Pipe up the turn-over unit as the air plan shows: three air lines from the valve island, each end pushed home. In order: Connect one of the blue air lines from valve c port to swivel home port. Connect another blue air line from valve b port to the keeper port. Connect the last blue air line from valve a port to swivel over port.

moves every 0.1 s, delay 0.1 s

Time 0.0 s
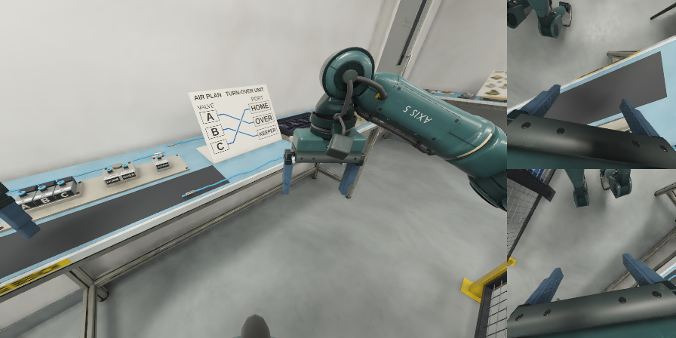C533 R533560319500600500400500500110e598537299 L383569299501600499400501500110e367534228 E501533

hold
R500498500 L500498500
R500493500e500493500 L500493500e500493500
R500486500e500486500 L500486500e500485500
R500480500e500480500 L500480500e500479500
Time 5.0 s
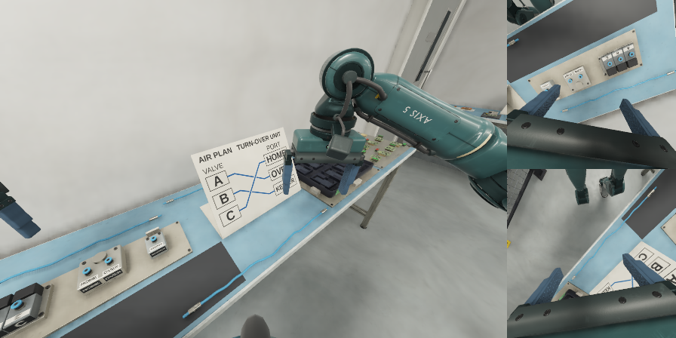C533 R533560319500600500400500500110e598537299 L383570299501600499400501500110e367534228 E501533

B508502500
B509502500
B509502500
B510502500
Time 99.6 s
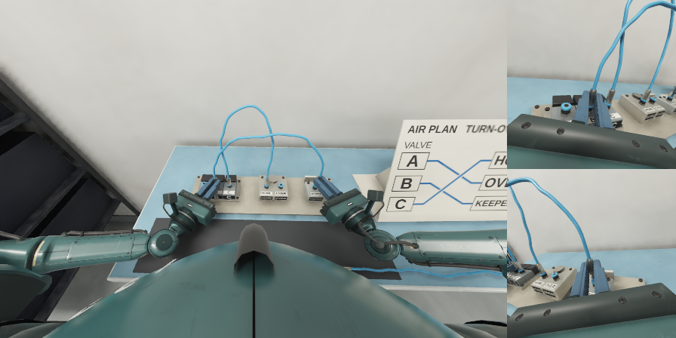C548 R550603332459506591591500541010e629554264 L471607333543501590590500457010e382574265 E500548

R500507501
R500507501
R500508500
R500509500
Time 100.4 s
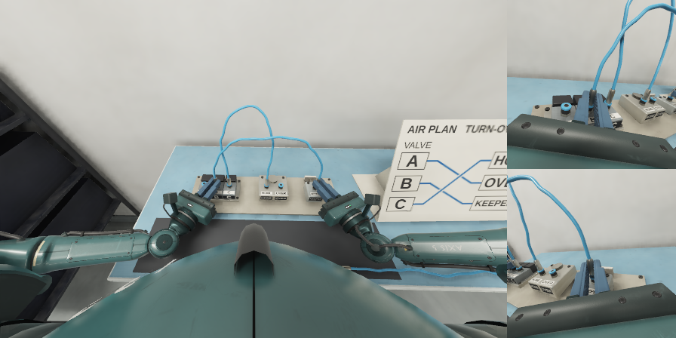C548 R550606332460504591591500541010e628556265 L471607334543501590590500457010e382575265 E500548

R500509501
R500509501498500499500
R500508500
R500508501
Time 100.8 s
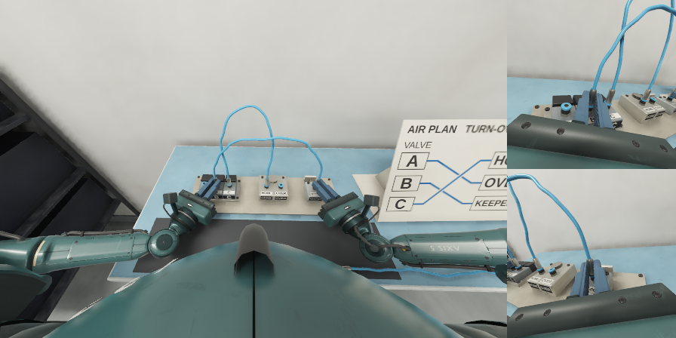C548 R550607332460504591591499540010e628556266 L472607334543501590590500457010e382575265 E500548

R500508501
R500509501
R500510501
hold
R500511501
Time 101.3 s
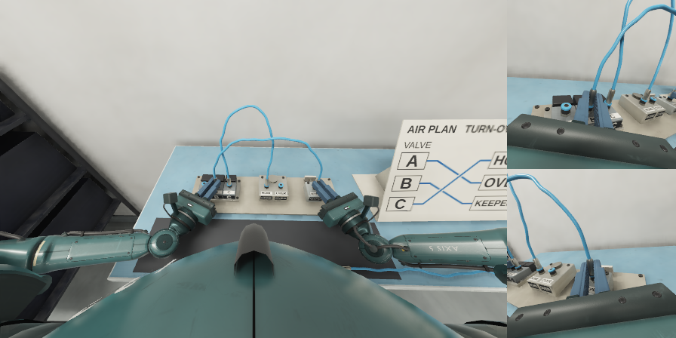C548 R550607332460503591591499540010e627557266 L472607334543501590590500457010e382575265 E500548

hold
hold
R500509501 L501509500
R500507500 L501508500
R500505500 L501507500
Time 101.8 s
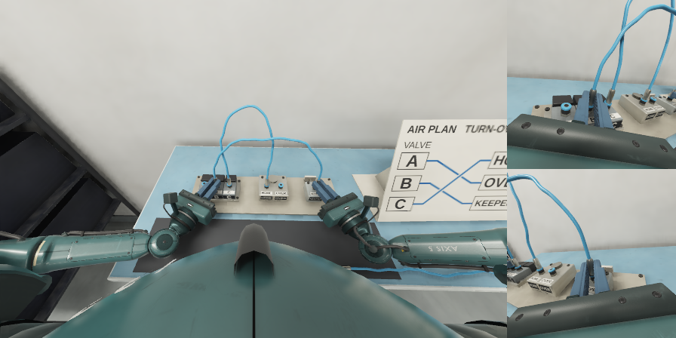C548 R550607332460503591591499540010e627557266 L472607334543501590590500457010e382575265 E500548

R500503500 L500505500
R500502500 L500504500
R500500500 L500502500
R500499500 L500500500
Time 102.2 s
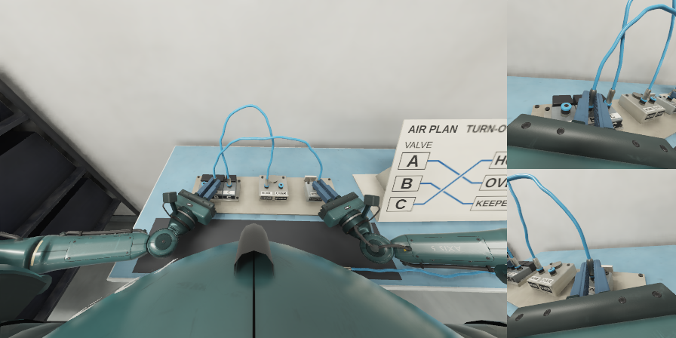C548 R550606331460505591591499541010e628556265 L471607333543502590590499457010e381574265 E500548

R500497500 L500499500
R500495499 L500498500
R500494499 L500497500
hold
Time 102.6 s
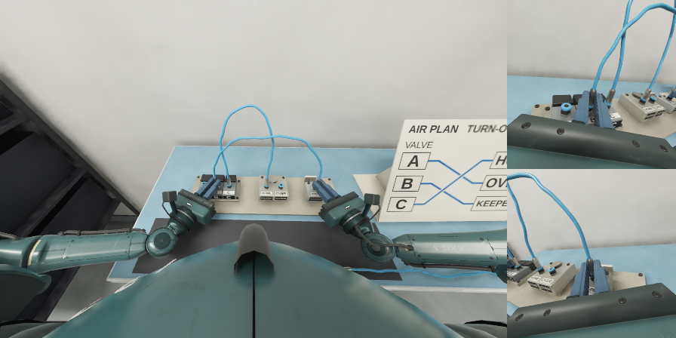C548 R550606331460507591591500541010e628555264 L471607333544504590590499456010e381573264 E500548

hold
R500495499
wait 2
R500497499 L500498500
R501499500 L500499500
R501500500 L501501500
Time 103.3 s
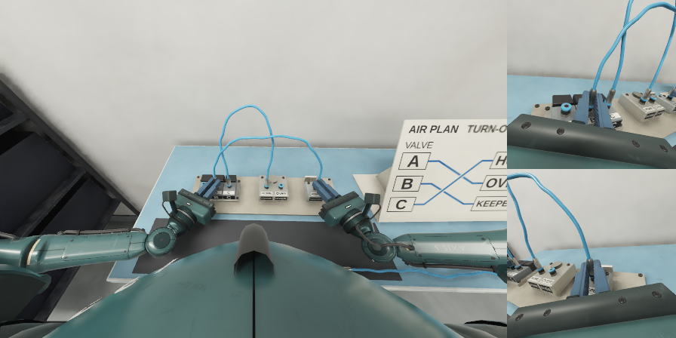C548 R550606331460507591591500541010e628555264 L471607333544505590590499456010e381573264 E500548

R500502500 L501503500
R500504501 L501504500
R500506501 L501506500
R500508501 L501507500
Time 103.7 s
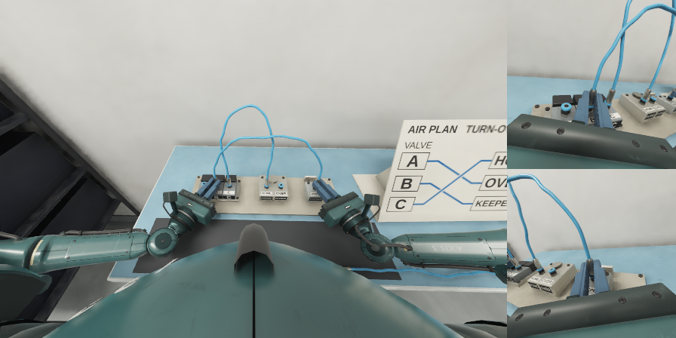C548 R550606332460505591591499541010e628556265 L472607333543503590590500457010e381574265 E500548

R500509501 L501509499
R500509501
hold
hold
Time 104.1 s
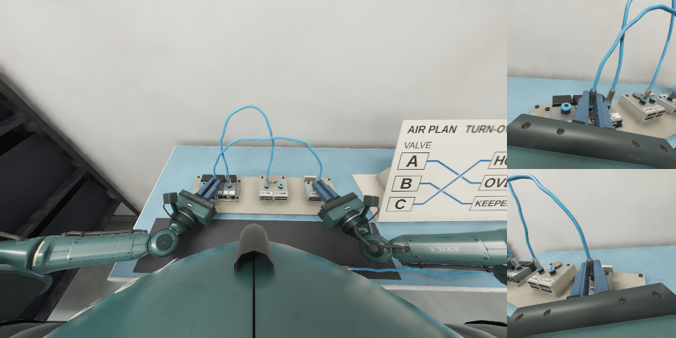C548 R550607332460504591591499540010e628557265 L472607334543501590590500457010e382575265 E500548

R500507501 L501508500
R500506500
R500504500 L501507500
R500503500 L501506500
R500501500 L501505500
R500499500
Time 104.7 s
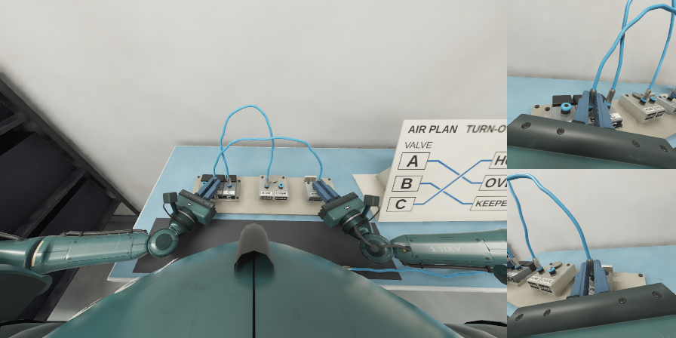C548 R550607332460505591591499540010e628556265 L472607333543502590590500457010e382574265 E500548

R500498500 L501504500
R500496500
R501494499 L501503500
R501493499 L500503500
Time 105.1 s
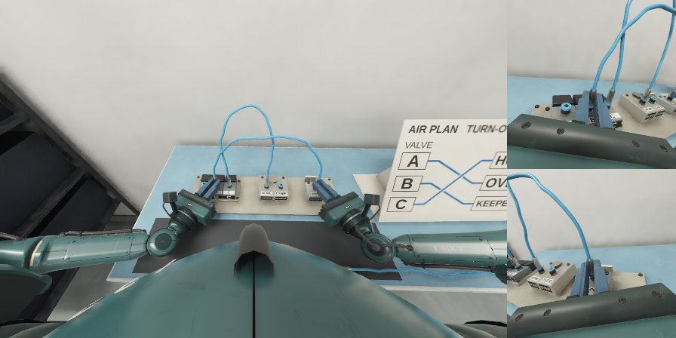C548 R550606331460507591591500541010e628556264 L472607333543503590590500457010e381574264 E500548

R501493499
hold
hold
hold
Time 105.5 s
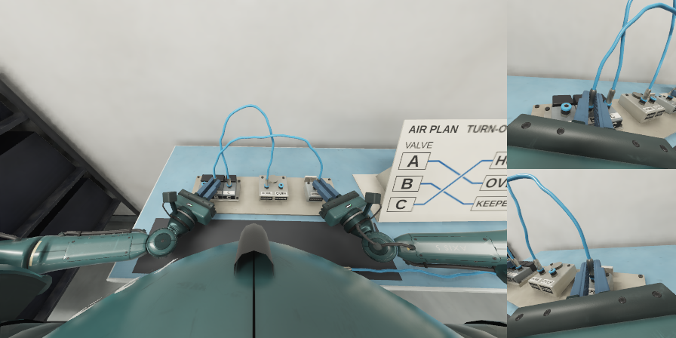C548 R550605331459507591591500541010e629555263 L472607333544503590590499456010e381574264 E500548

hold
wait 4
R501498500
R501496500
R501495500
